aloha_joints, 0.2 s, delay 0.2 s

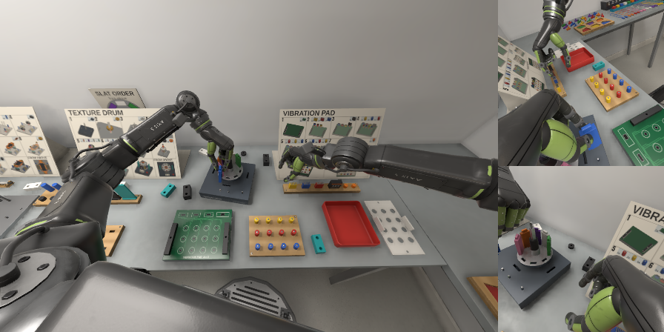R joints 92 38 -105 107 -111 36 -116, 480 -7 164, -17 38 -91, 91 42 0, 28, tips 15 17 124, 15 77 125, 6 43 74, -10 40 66, -21 39 59. L joints 60 46 -51 85 -72 94 143, 435 204 178, -40 -4 -92, -16 99 3, 0, tips 18 -35 124, 16 -55 126, 6 -45 63, -11 -43 56, -22 -41 51. Torso joints 440. Base. Camera 100 20 607, 64 16 -75, 25 -97 0
[1.043, 0.807, -0.882, 1.483, -1.251, 1.639, 2.496, 0.00, 0.018, -0.035, 0.124, 0.016, -0.055, 0.126, 0.006, -0.045, 0.063, -0.011, -0.043, 0.056, -0.022, -0.041, 0.051, 1.609, 0.658, -1.826, 1.870, -1.938, 0.622, -2.020, 0.29, 0.015, 0.017, 0.124, 0.015, 0.077, 0.125, 0.006, 0.043, 0.074, -0.010, 0.040, 0.066, -0.021, 0.039, 0.059, 0.440, 0.000, 0.000, 0.000]

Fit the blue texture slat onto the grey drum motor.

[1.130, 0.622, -0.933, 1.269, -1.318, 1.636, 2.465, 0.00, 0.020, -0.063, 0.111, 0.022, -0.026, 0.110, 0.006, -0.045, 0.063, -0.010, -0.043, 0.056, -0.021, -0.040, 0.052, 1.609, 0.659, -1.825, 1.871, -1.939, 0.621, -2.019, 0.29, 0.015, 0.017, 0.124, 0.015, 0.076, 0.125, 0.006, 0.043, 0.074, -0.010, 0.040, 0.066, -0.021, 0.039, 0.059, 0.440, 0.000, 0.000, 0.000]
